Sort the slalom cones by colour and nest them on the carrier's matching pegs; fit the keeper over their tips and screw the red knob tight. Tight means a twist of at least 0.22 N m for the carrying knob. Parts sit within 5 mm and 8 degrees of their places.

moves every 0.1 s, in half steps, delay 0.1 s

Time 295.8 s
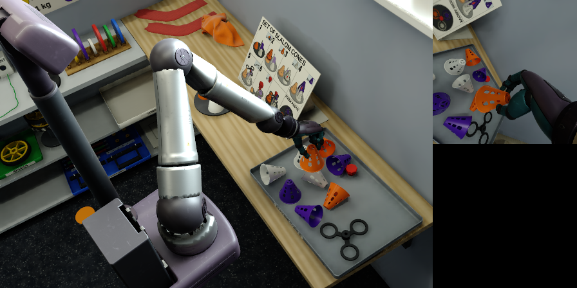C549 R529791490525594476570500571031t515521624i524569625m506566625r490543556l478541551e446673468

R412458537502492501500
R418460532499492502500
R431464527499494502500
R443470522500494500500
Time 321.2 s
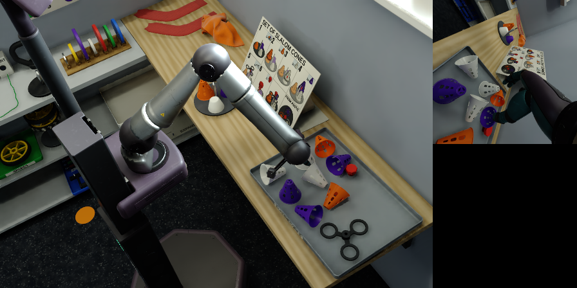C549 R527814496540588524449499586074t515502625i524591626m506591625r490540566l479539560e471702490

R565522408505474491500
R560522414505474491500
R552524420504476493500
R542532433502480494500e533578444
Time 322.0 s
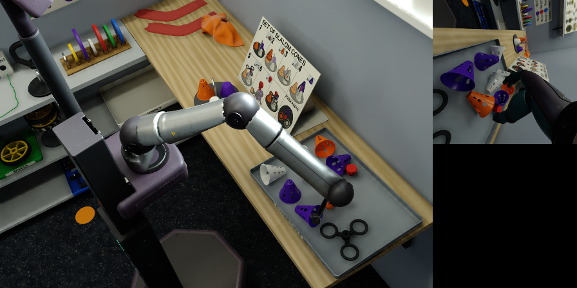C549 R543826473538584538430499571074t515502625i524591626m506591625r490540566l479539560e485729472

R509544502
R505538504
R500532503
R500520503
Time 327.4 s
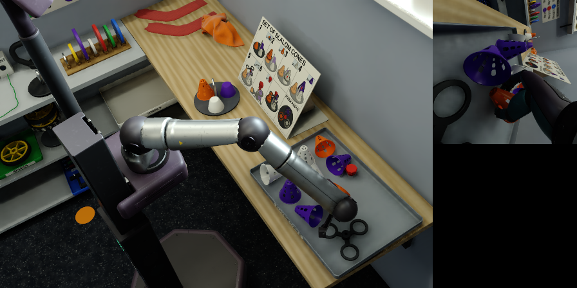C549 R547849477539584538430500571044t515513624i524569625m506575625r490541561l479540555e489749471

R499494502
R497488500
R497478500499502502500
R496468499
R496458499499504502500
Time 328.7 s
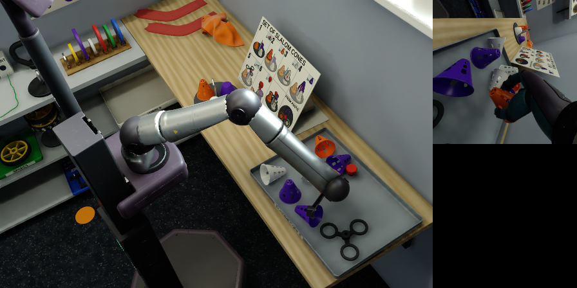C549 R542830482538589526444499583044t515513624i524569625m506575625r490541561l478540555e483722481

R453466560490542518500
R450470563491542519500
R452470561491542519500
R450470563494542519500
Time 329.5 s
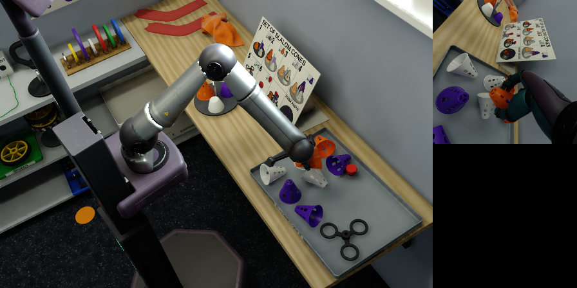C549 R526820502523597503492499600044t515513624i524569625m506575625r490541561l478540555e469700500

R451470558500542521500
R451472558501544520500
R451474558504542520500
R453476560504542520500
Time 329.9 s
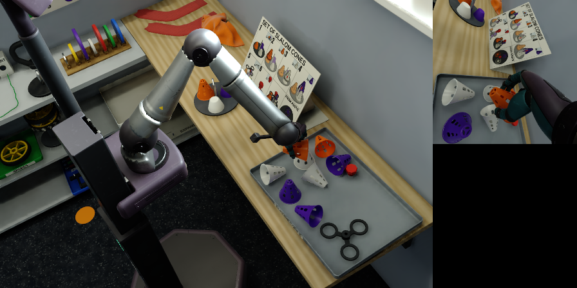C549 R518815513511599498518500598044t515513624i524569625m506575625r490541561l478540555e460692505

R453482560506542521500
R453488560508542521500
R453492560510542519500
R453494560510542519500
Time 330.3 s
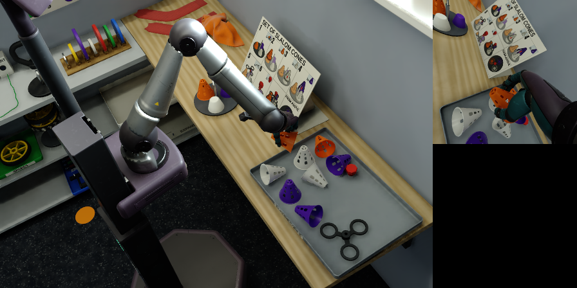C549 R509812523499600501542500591044t515513624i524569625m506575625r490541561l478540555e452688509

R453496560511542518500
R453498560513542519500
R453500557514542518500
R451500556515542516500
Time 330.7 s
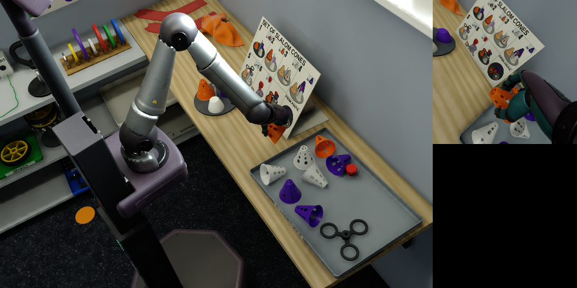C549 R501812534489599509564500577044t515513624i524569625m506575625r490541561l478540555e447685512

R450498557517542515500t499506499
R449498559519542514500
R450498560519542514500
R449500559519540512500
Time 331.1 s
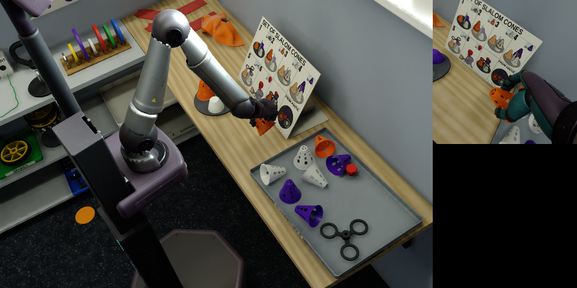C549 R492811545484596523581500558044t514513624i524569625m506575625r490541561l478540555e443683514

R449500559519540512500
R449502559520542510500t501506500m500498500
R450500560522542509500
R449502559520542507500
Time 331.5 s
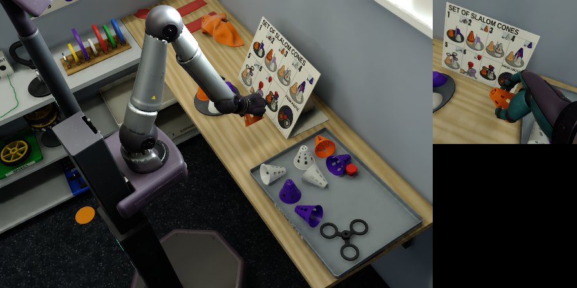C549 R484811557485591538593500536044t514513624i524569625m506575625r490541561l478540555e437683521

R447500557522542506500
R446500556523544504500
R448500556523544501500
R447502554523542501500e428522570
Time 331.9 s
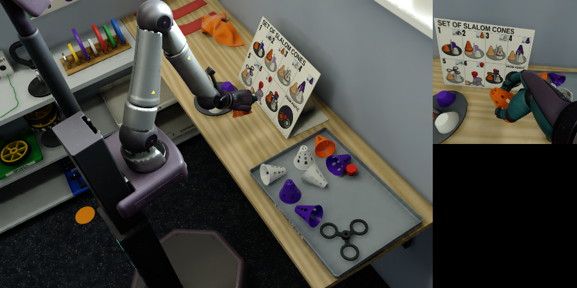C549 R475811568494585553599500512044t514513624i524569625m506575625r490541561l478540555e428685531

R447504554524542500500
R444504552525542498500
R442504551524542497500
R442504548524542494500t502506500
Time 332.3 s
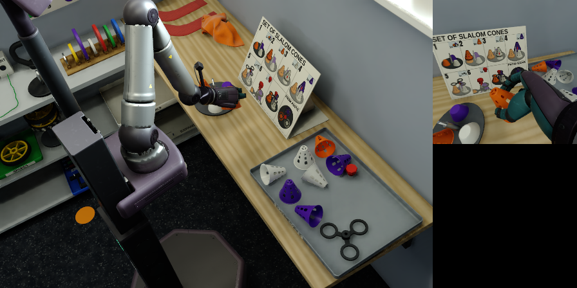C549 R466812579509576564599500487044t514513624i524569625m506575625r490541561l478540555e415689543

R439506548524542494500
R437506548525542493500
R435508550524542491500
R437508548522542490500
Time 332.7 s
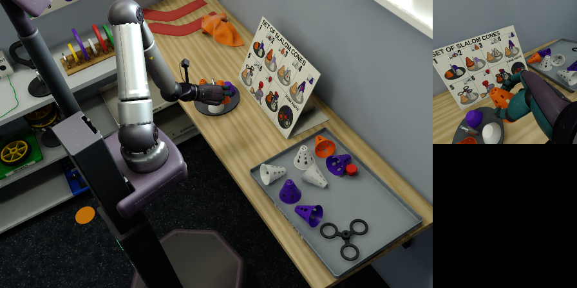C549 R457812588528566570593500463044t515513624i524569625m506575625r490541561l478540555e402696551

R439508548522542490500
R438508549522540487500
R438510552520540486500
R437510551519540485500
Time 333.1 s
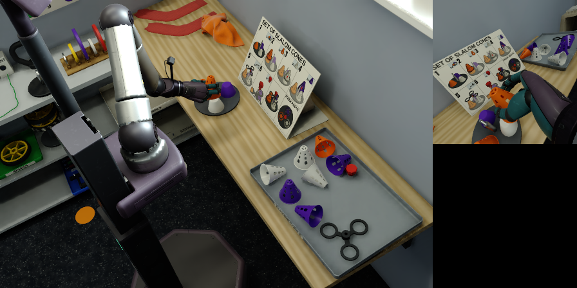C549 R447813597550554568581500441044t516513624i524569625m506575625r490541561l478540555e393705558

R440508551519542485500
R444506549517540483500
R449506551515538483500
R458508554513534485500
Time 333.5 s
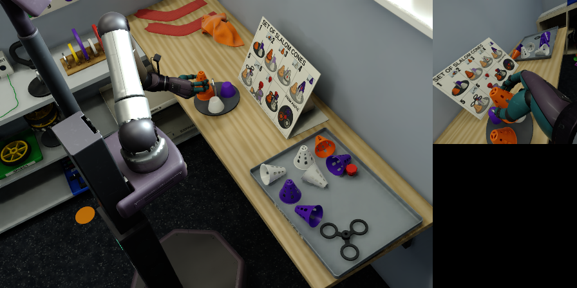C549 R437814606570541558564500423044t516513624i524569625m506575625r490541561l478540555e387717565

R468510555512530486500
R484512552508526488500
R495514551506524490500
R506514548504520493500t500506500
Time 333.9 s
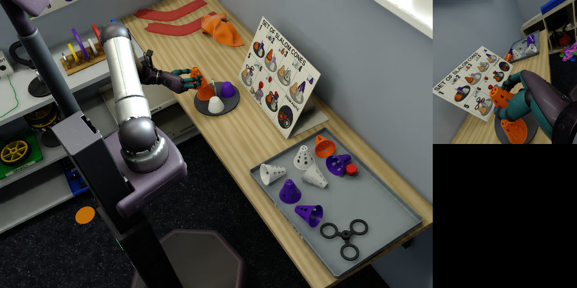C549 R433816616583532546549500413044t516513624i524569625m506575625r490541561l478540555e385730570

R509512545504516495500
R510510538503512497500
R508508531503510497500
R506506521
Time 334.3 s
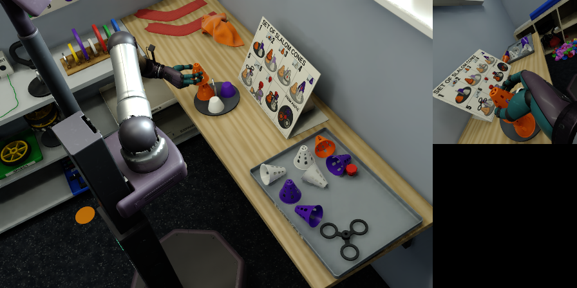C549 R434818623588529538539500408044t515513625i524569625m506575625r490541561l478540555e387741573

R505502512501504498500
hold
hold
hold
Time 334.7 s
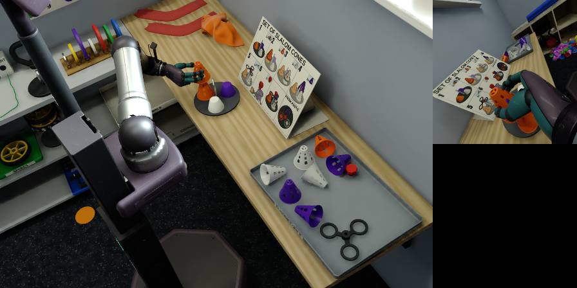C549 R435819626589528535537500407044t515513625i524569625m506575625r490541561l478540555e388744574

R498498499
hold
R498500499
R500504497e492510501
R501508496
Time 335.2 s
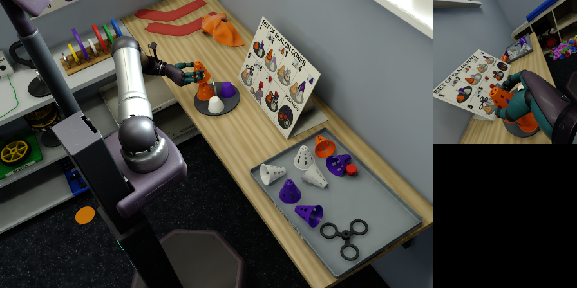C549 R435819626589528535537501407044t515513625i524569625m506575625r490541561l478540555e387744574

R501516496
R500524494
R500532494
R500536494
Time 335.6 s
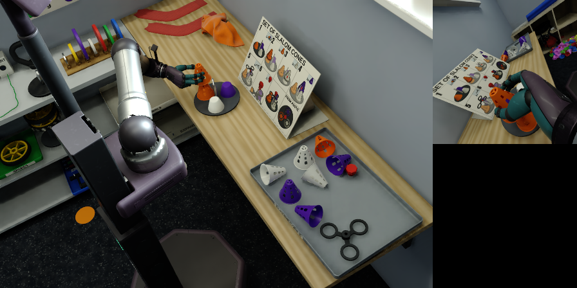C549 R435823626589528535537500407044t515513625i524569625m506575625r490541561l478540555e387747574

R500538494
R500540494
R501540496
R501540496
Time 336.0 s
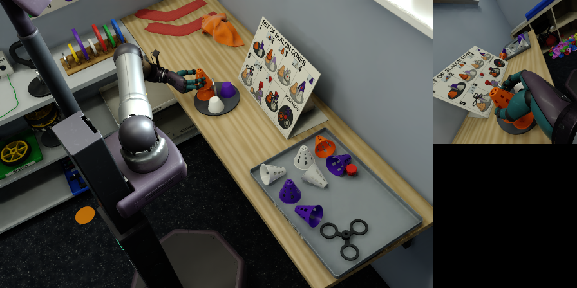C549 R435831625589528535537501407044t515513625i524569625m506575625r490541561l478540555e387754575

R501538496
R500536494
R500532494
R500524497
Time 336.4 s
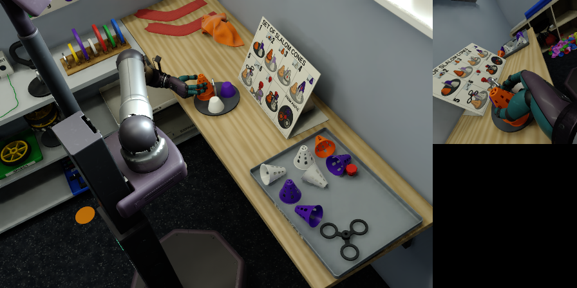C549 R435837625589528535537501407044t515513625i524569625m506575625r490541561l478540555e387760575

R500516497
R500508497
hold
hold
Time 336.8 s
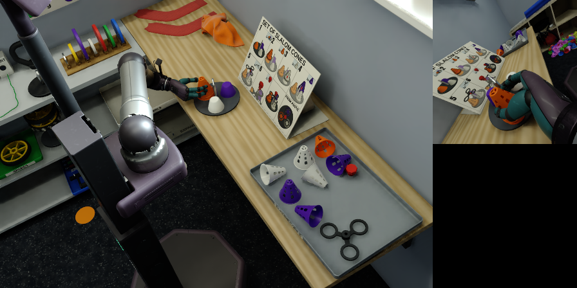C549 R435840625589528535537501407044t515513625i524569625m506575625r490541561l478540555e387763575

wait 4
R501498496
hold
hold
hold
Rt500504500i500498500
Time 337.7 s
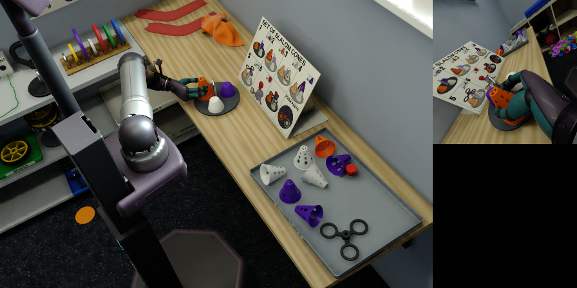C549 R435840625589528535537501407044t515513625i524569625m506575625r490541561l478540555e388762575

Rt500501500i500499500m500499500
Rt500499500i500501500m500501500
Rt500497500i500503500m500503500
Rt500495500i500505500m500506500
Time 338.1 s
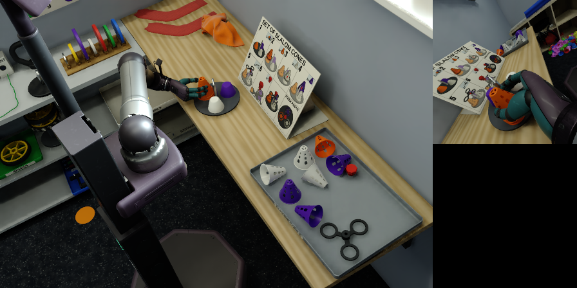C549 R435840625589528535537501407047t515512625i524570626m506576625r490541561l478540555e388762575

Rt500492500i500515500m500509500r500500502l500500502
Rt500497500
Rr500500503
Rt500502500l500500502
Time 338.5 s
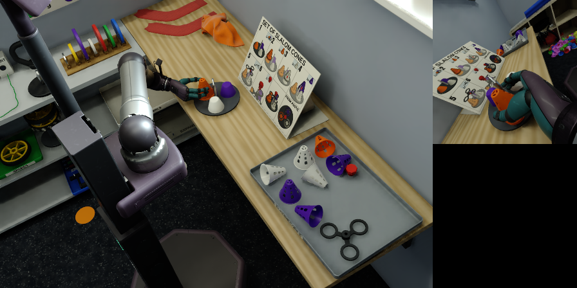C549 R435840625589528535537501407063t515506625i524585626m506585625r490541563l478540557e388762575

Rm500501500r500500502
Rr500500502
Rl501499501
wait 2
R498494496t500499500i500502500m500502500l500499501
R497490495
R494482492
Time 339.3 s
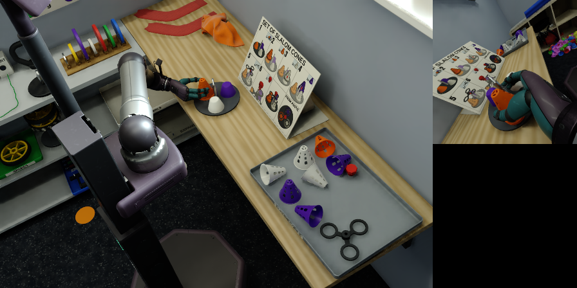C549 R435839625589528535537500407064t515507625i524586626m507586625r490541566l478539559e387762575

R489474491499498502500
R485464490499496504500
R481454488499496504500e483444495
R478446486499496504500
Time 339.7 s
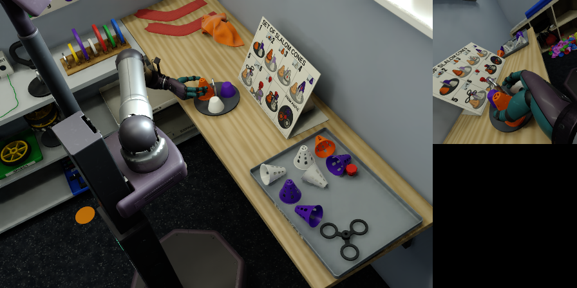C549 R433835624588530537538500408065t515507625i524587626m507587625r490541566l478539560e386754575

R476442482498494506500
R483444477496490507500
R494450471495488512500
R506456463494484513500
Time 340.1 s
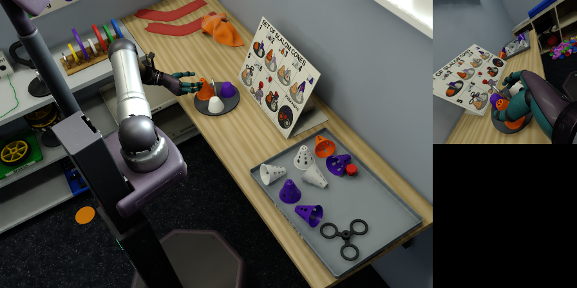C549 R430826621585533540543500410065t515507625i524587626m507587625r490541566l478539560e384740573

R519462458491480516500
R529468451488474519500
R538472448486472522500
R543476445484470521500
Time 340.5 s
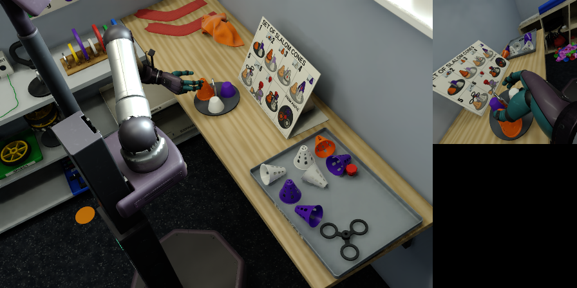C549 R433820614575544549554501416065t515507625i524587626m507587625r490541566l478539560e388722568

R545476443482470521500
R547478440482470521500e537416455
R549476442480470520500
R550476443480468520500
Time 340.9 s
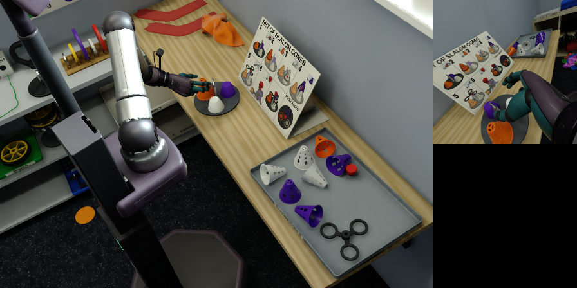C549 R440817605559558556569500427065t515507625i524587626m507587625r490541566l478539560e395707560

R549478444479468518500
R549478444477470517500
R552480444476470516500
R556482443477472514500
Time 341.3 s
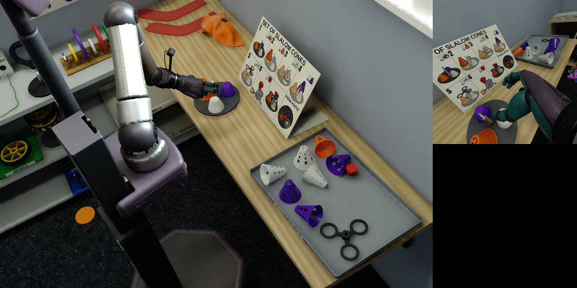C549 R448814596541571557581500442065t515507625i524587626m507587625r490541566l478539560e403695551

R563488441475474513500
R570492439474476512500
R577496437472478510500
R582498434472478510500
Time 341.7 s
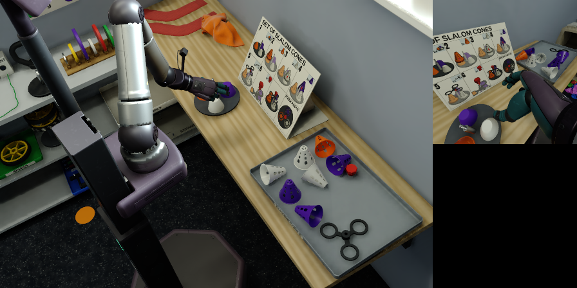C549 R458813586526582551590499456065t515507625i524587626m507587625r490541566l478539560e411688542

R588498431471480509500
R589498432471480509500
R589500435471480506500e534492477
R591502436471480506500e532498485
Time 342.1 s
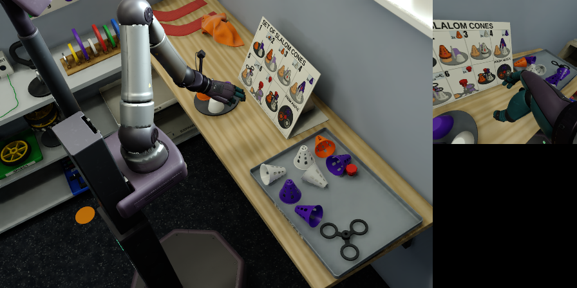C549 R473813574515591538595498467065t515507625i524587626m507587625r490541566l478539560e419685536

R592504437470480503500
R594504436470480503500
R593504433470480503500
R593504433469480502500
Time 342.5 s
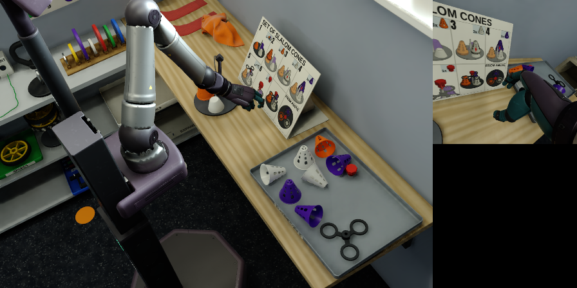C549 R489814562508597522598496480065t515507625i524587626m507587625r490541566l478539560e425686535

R589504435470480501500
R589504438470480498500
R589506438470480498500
R593508446471482496500
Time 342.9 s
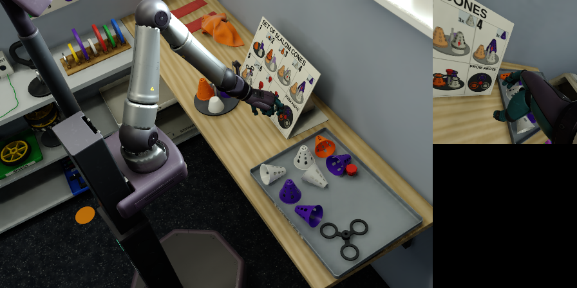C549 R504815551506600505600494493065t515507625i524587626m507587625r490541566l478539560e431690538

R595512453471482496500
R598514464471482496500
R602516472470484495500
R602518483471484493500
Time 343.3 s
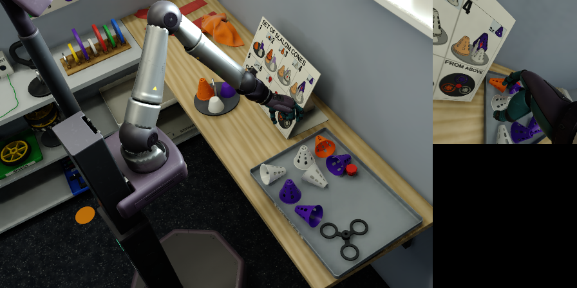C549 R521818542507599488600493505065t515507625i524587626m507587625r490541566l478539560e436700547

R599520491474486493500
R589526496478488491500
R579530498483490493500
R562536499487492494500
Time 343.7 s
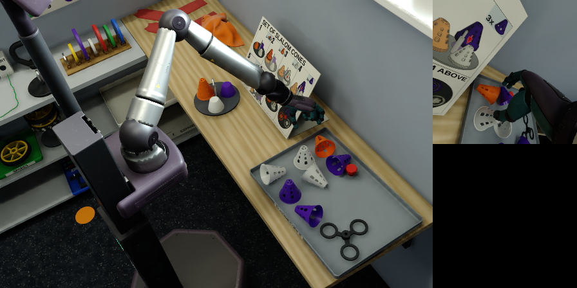C549 R538822540512596474599491515065t515507625i524587626m507587625r490541566l478539560e440718558

R548538500490494496500
R530542502494496498500
R519540503497498497500
R511536502
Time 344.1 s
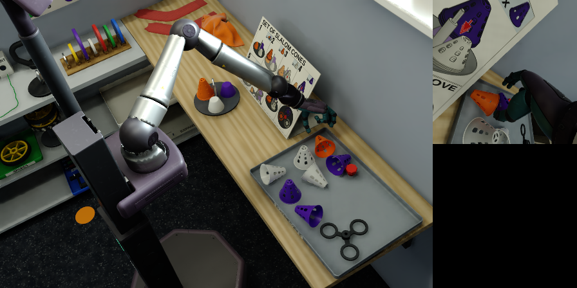C549 R547829540515594468598491519065t515507625i524587626m507587625r490541566l478539560e444728561

R506532502
R503522500
R503514500
hold
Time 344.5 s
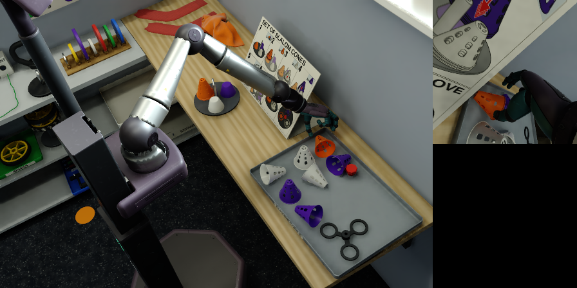C549 R548834541516594468598490519065t515507625i524587626m507587625r490541566l478539560e446731561

hold
hold
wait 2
R498502499
R498506499
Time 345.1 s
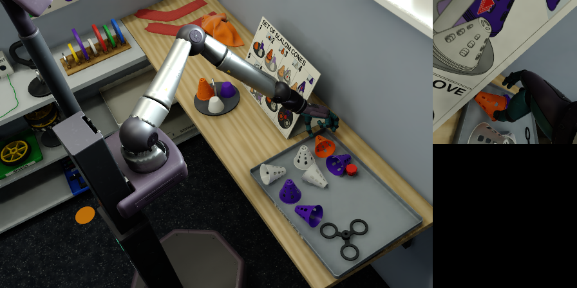C549 R548834541516594468598490519065t515507625i524587626m507587625r490541566l478539560e446731561

R498512499
R498520499
R498526499
R498532499
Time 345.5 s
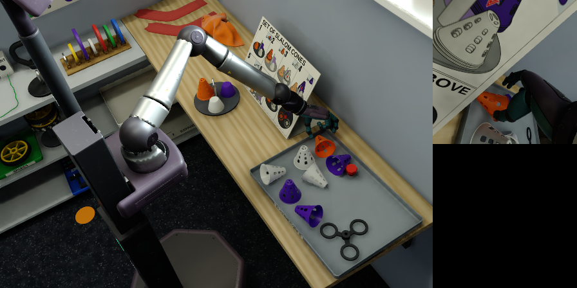C549 R548838541516594468598490519065t515507625i524587626m507587625r490541566l478539560e447733561

R500532500
R498534499503500500500
R497536497
R498534496
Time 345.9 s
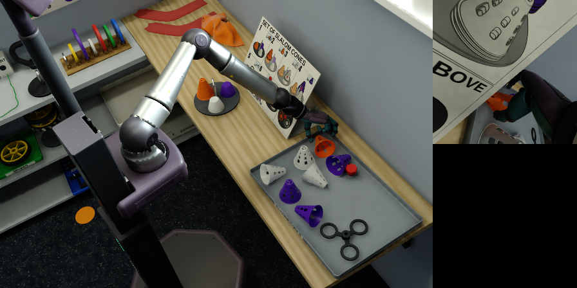C549 R548844541516594469598490519065t515507625i524587626m507587625r490541566l478539560e451735559

R497530497
R497526497
R498518499
R500514497
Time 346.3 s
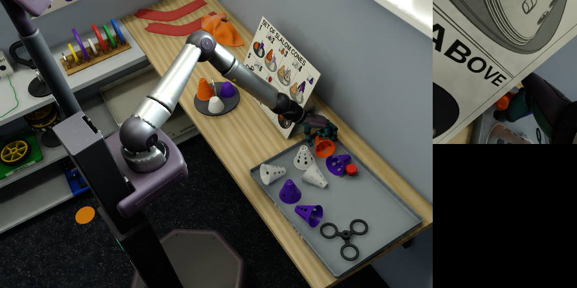C549 R548849541516594469598490519065t515507625i524587626m507587625r490541566l478539560e454737558

hold
hold
hold
Rt500503500i500496500m500495500
hold
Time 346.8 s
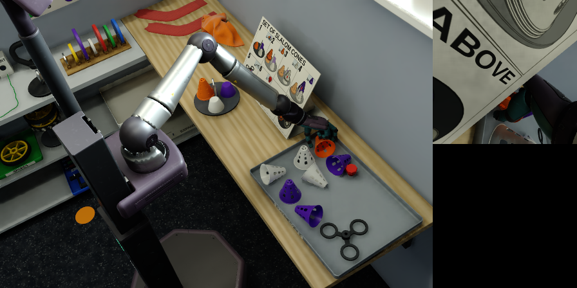C549 R548850541516594469598490519064t515507625i524586626m507586625r490541566l478539560e454738558

Ri500496500m500495500
Rt500503500i500495500m500495500
Ri500495500m500495500
Rt500503500i500495500m500495500
